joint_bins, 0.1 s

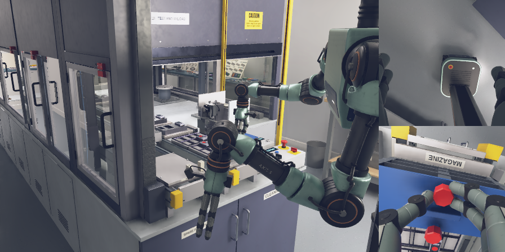R joints 8 54 77 53 -90 -79, 433 -580 284, 0 0 -100, 37 93 0, 18, tips 0 -18 146, 12 17 147, -12 17 147. L joints 2 -2 120 -3 -114 90, 428 230 310, 13 1 -99, 2 -100 0, 126, tips 0 75 145, 12 -74 147, -12 -74 147. Torso joints 931. Base. Camera 278 989 798, 25 -92 -29, -97 -26 0

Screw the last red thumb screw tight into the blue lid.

127 128 128 129 128 168 6 128 128 128 128 128 128 128 128 128 128 128 128 128 128 128 255 128 128 128 128 128 128 128 128 128 128 128 128 128
